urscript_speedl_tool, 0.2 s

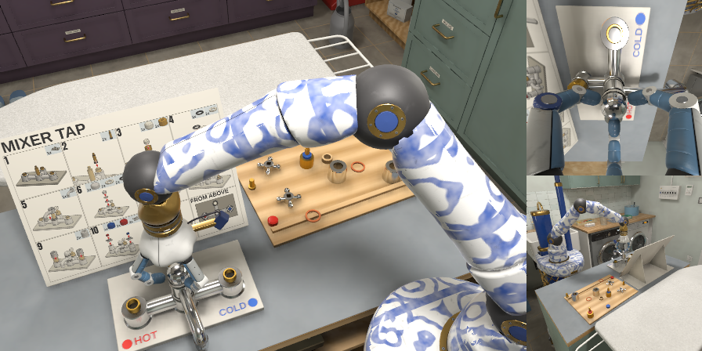R -168 745 457, 0 100 0, -17 0 -99, 42, tips 0 -29 133, 25 15 133, -25 14 132. Base. Camera 853, -2 73 68, 100 3 0

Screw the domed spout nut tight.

speedl(in_tool([-0.001, 0.003, -0.005, 0.00, 0.01, -2.04]), a=5)
rq_move(180)
set_thumb([0.000, 0.000, 0.000])
set_index([0.000, 0.000, 0.000])
set_middle([0.000, 0.000, 0.000])
set_base([0.000, 0.000, 0.00])
